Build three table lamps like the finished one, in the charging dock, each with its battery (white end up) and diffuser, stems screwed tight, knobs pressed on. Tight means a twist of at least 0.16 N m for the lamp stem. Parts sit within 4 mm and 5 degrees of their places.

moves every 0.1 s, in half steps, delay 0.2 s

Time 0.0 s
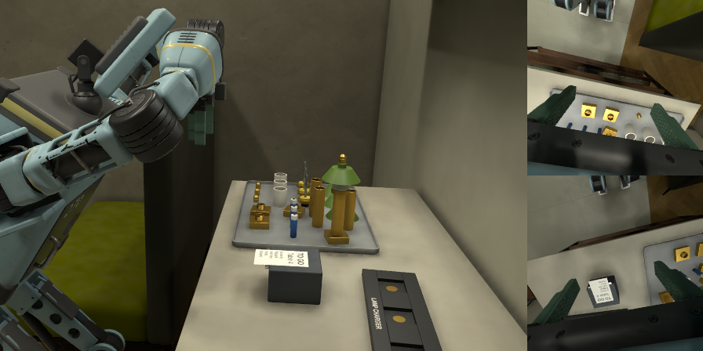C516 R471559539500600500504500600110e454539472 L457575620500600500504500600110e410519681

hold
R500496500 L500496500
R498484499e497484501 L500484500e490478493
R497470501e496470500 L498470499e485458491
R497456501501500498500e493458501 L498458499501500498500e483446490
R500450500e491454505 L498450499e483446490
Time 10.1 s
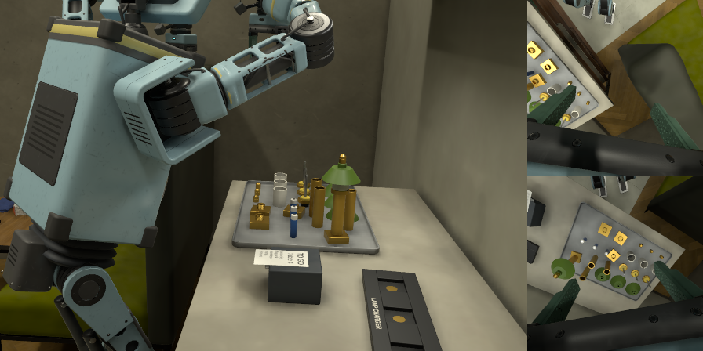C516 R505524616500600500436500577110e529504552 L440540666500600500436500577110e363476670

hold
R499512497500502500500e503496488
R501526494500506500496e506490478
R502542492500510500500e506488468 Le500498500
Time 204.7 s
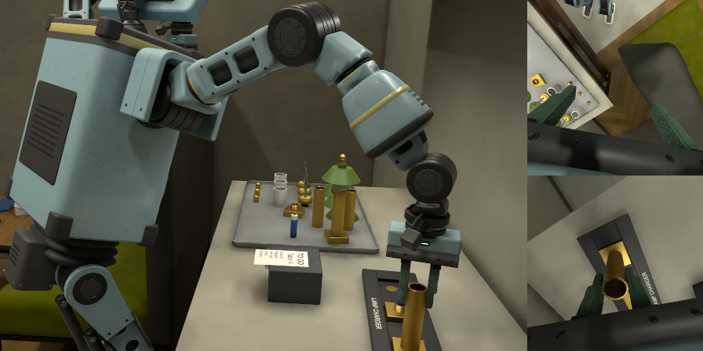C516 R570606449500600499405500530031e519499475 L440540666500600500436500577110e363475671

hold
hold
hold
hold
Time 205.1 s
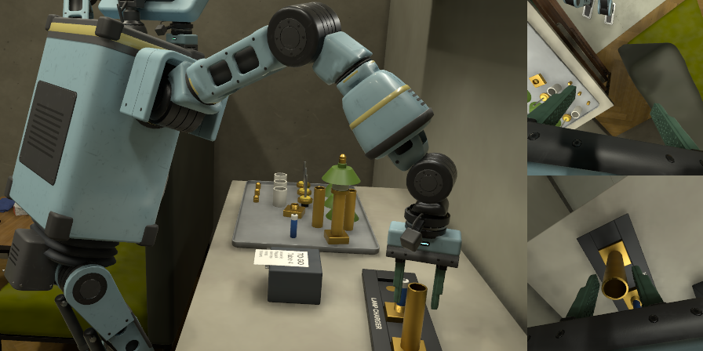C516 R570606449500600499405500530049e519499475 L440540666500600500436500577110e363475671

R500494500500494500500
R500486500500486500500
R498478499500476500500
R498474499500470500500
R498472499500468500500
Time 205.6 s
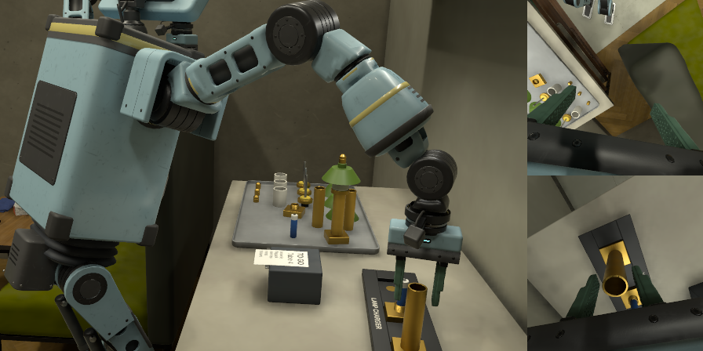C516 R570604449500600499402500521049e517498475 L440540666500600500436500577110e363475671

R500472500500466500500
R502470501502466501500
R502470501502466501500
R500470500500468500500
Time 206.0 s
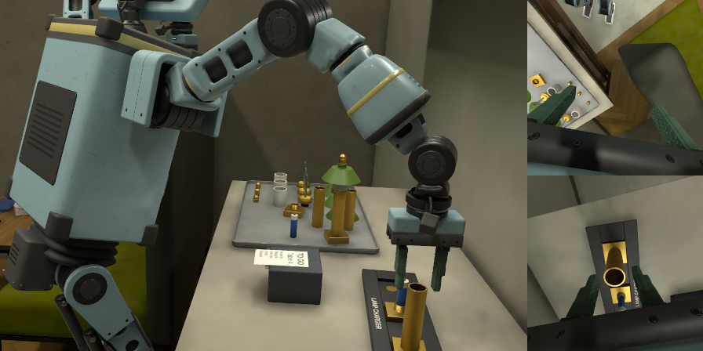C516 R570597449500600500400500496049e514495474 L440540666500600500436500577110e363475671

R499470502500468500500
R499472502500470500500
R500476500500474500500
R501480498500480500500
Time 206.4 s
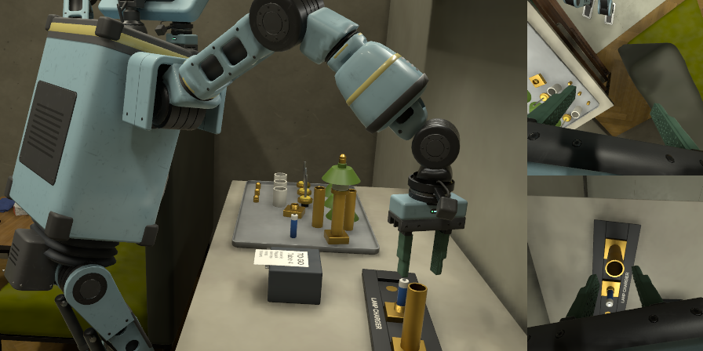C516 R570591449500600500404500472049e510492472 L440540666500600500436500577110e363475671

R501486498500486500500
R500492500500492500500
hold
hold
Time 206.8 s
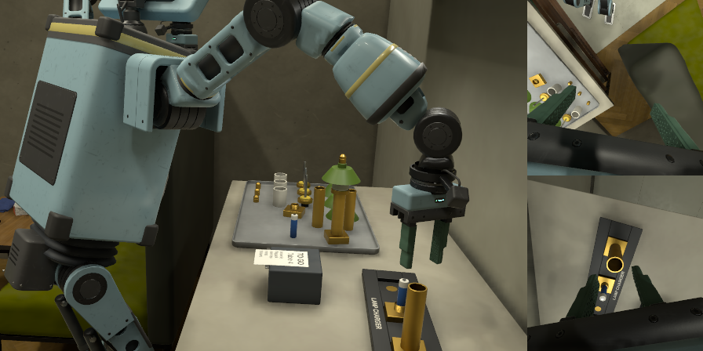C516 R570588449500600500408500461049e509491472 L440540666500600500436500577110e363475671

hold
Re495506491
Re489512477
Re482516467
Re480518467
